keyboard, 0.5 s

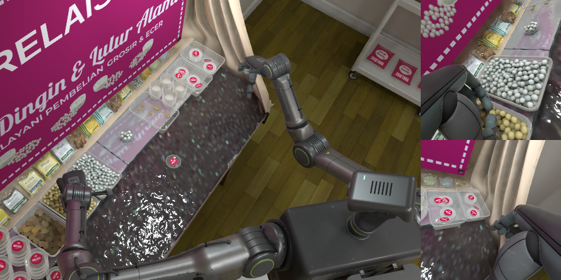R 356 1364 1138, -8 100 -3, -18 2 98, 114, tips 18 -13 147, 25 124 148, 5 125 149, -15 125 145, -33 123 122. L -214 1496 673, 1 100 -1, 35 -1 -94, 0, tips 20 -41 127, 22 -66 130, 8 -52 82, -12 -49 73, -25 -47 66. Camera 2327, 13 84 53, 99 -16 0

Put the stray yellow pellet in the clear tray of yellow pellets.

L> a33 f31 s6 e5 x1
